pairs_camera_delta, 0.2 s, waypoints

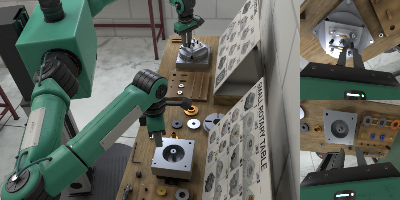R 25 116 918, 12 73 67, 7 66 -74, 30. L 180 -276 1479, 12 74 67, -85 43 -32, 18. Base. Camera 906, -12 -73 -67

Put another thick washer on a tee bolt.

R: position x=+0 y=+0 z=+0 grip=+1 | L: position x=+1 y=-1 z=+0 grip=+14 | base forward=+0 left=+0 turn_left=+0.0
